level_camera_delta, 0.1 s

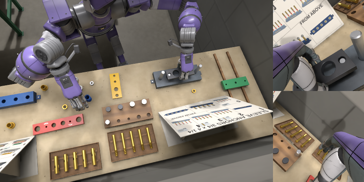R -208 671 201, 0 100 0, 41 0 -91, 96, tips 15 -12 123, 21 106 124, 4 106 125, -13 107 122. L 286 841 391, 4 100 1, -20 -1 98, 50, tips 15 -16 124, 24 -80 125, 7 -80 125, -10 -43 56. Base. Camera 920, 4 95 31, 100 -4 0

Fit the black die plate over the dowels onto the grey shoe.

R501500500 L501504500500500500485t503465490i498519496m499519495r500500500 B500500500
